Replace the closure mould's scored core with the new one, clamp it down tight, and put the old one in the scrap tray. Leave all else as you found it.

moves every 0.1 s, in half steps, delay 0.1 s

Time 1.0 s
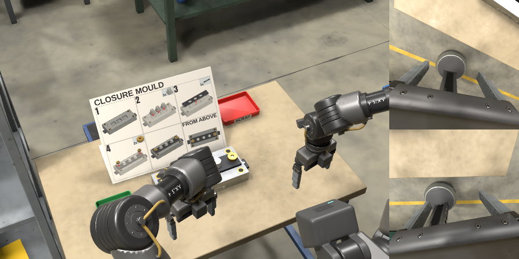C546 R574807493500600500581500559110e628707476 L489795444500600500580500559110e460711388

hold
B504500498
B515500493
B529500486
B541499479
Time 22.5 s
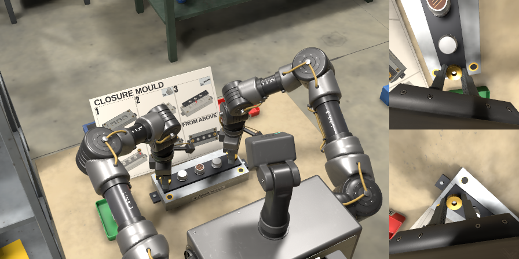C546 R521844543500600500500500400033e574743536 L466844518500600500523500403033e431754472

R496500499500376500500e500504502 L500500502500376500500e502494500
R498500499500374500500 L500500500500374500500e500500500
R498500499498374500500e500502500 L500500500500374500500e500496498
R498500499498374500500e500502500 L500500500500376498500e498504499
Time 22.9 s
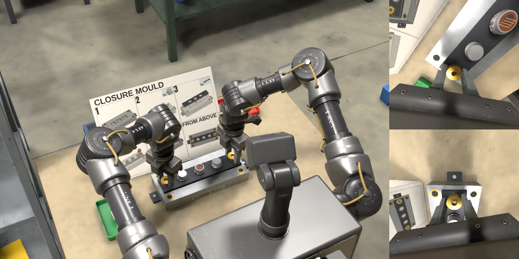C546 R521844543501600500578500437033e574743536 L466844518500600500591500458033e431754472

R498500499498374500500 L500500500500376500500e494514499
R498500499498402500500 L500500500500402500500
R500500498498448500500 L500500500500448500500
hold
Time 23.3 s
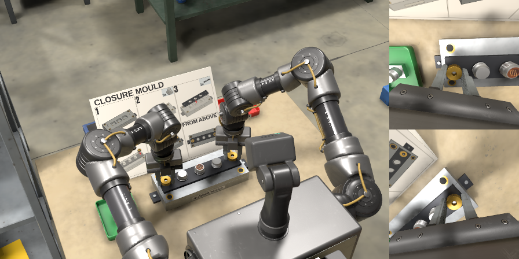C546 R521844543500600500600500499033e573742535 L466844518500600500597500522033e431756472

hold
hold
R500500498500500500514 L500500500500500500514
R500500498500500500508 L500500500500500500508
hold
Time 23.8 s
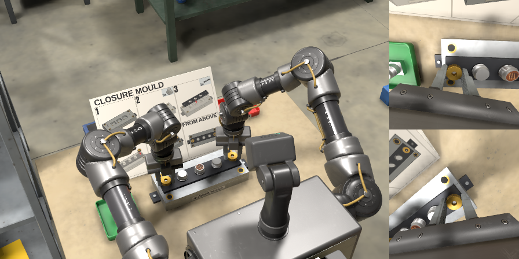C546 R520844543500600500600500500042e573742535 L466844518500600500597500523047e430756472

hold
hold
hold
R500500498500528500500 L500498500502526500500
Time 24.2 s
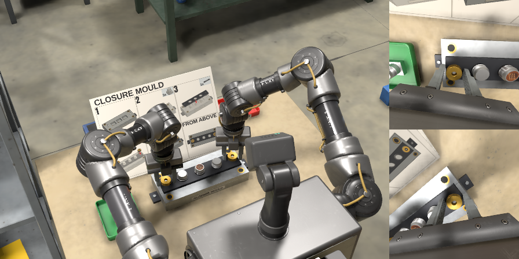C546 R520844543500600500600500498041e573742535 L466844518500600500598500521041e430756472

R500500498500576500500 L500498500502574500500
R500500500500610500500 L500500500500610500500e510474498
R500498502500622500500 L502500500500624500500e515470501
R502500500500626500500 L502500500500626500500e514470499
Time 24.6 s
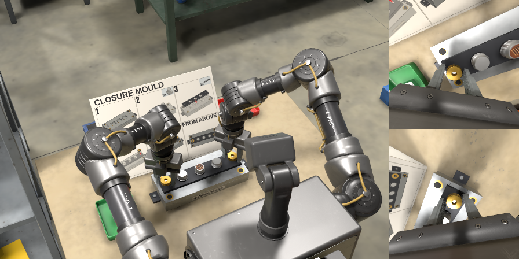C546 R520844543500600500578500437041e575745537 L466844518500600500590500457041e432752472

R500500500500626500500 L500500500500624500500
R500502500500624500500 L500500498500624500500
R500500500500624500500 L500498500500626500500
R500500500500626500500 L500500500500626502500e518470498
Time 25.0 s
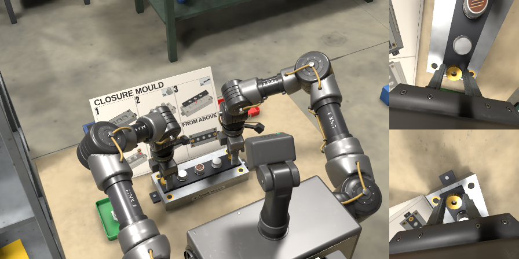C546 R520844543500600500500500400041e577750539 L466844518501600500523500403041e435747472

R500498500500626500500 L500500500502626501500e520468499
R500500498500626500500e500510502 L500498500502626500500
R500500498501624498500e495496497 L500498498500624500500e508488498
R500500498500626498500e496500499 L500500498500626500500e502498500
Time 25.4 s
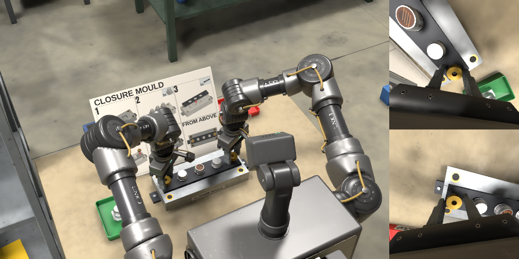C546 R521844543500600500422500437041e577753540 L466844518500600500439500421041e438742471

R498498500500626500500e500500502 L500500500500626500500e500498500
R500500500500624500500e500498500 L500500500500624500500e498502500
R502500500502626500500e500502500 L500498500500626500500e500500500
R500500500502626500500e498498499 L500500500500624500500e500498500
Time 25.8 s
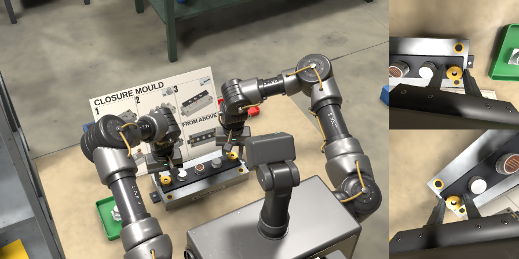C546 R520844543500600500403500523041e577753540 L466844518500600500400500500041e438742471

R500500500500624500500e500498500 L500500500502624500500e500500500
R500498500500624500500e500502500 L500500500502626500500e500500500
R500500500500624500500e500498498 L500500500500626500500e498502500
R500500500500626500500e500502500 L500498500500626500500e500502500
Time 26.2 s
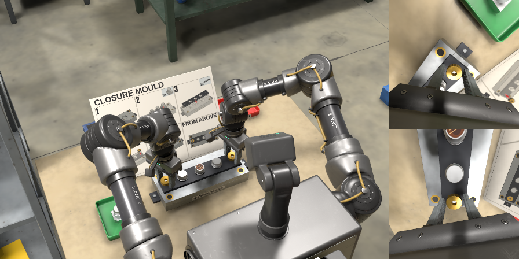C546 R520844543500600500457500590041e577753540 L466844518500600500438500578041e438742471

R500500498500626500500e498498499 L500500500500624500500e500500500
R500500498500598500460e498494499 L500500500500596500460e500500500
R500498500500550500500e498492499 L500500500500552500500
R500500500500514500500
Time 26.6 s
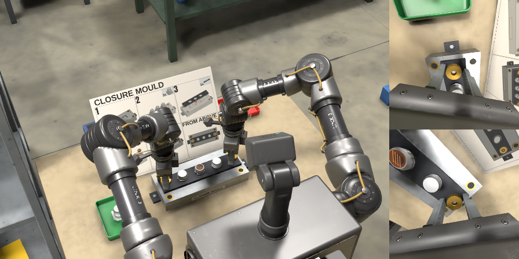C546 R520844543500600500523500597032e577752539 L466844518501600500500500600033e438742472

hold
hold
hold
R500500498498472500500 L500500502502472500500
R500500500498424500500 L500500502500424500500
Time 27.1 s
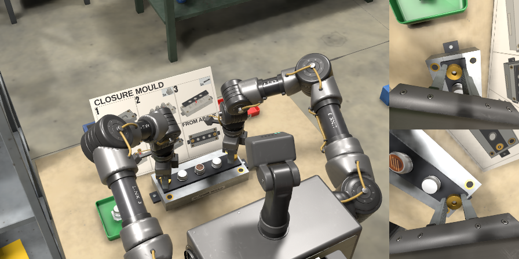C546 R520844543500600500517500599032e577751539 L466844518501600500493500600033e438742472

R502500500500388500500e494480493 L500500502500390500500
R500500500500378500500e494476491 L500500500500376500500
R500500500498376500500e491476490 L500500500500374500500
R500500500500374500500 L500500500500374500500
